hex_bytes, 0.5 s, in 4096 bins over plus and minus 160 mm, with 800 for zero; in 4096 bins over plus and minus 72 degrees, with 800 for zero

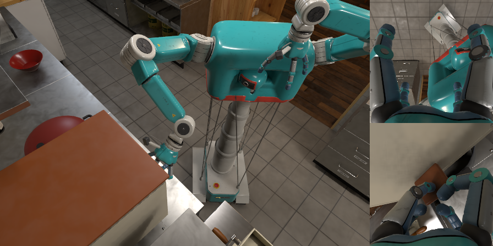R -84 822 392, -50 71 -49, 51 70 49, 6, tips 0 0 123, 20 0 91, 0 20 91, -20 0 91. L 340 530 630, 0 100 0, -100 0 2, 126, tips 0 73 123, 73 0 123, 0 -73 123, -73 0 123. Camera 1112, 3 79 61, 100 -4 0

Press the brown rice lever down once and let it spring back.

8017026F07F98097F6FFF8007FD80E800800800800800800800800800800800800800800800000800800800800800800800800800800800800
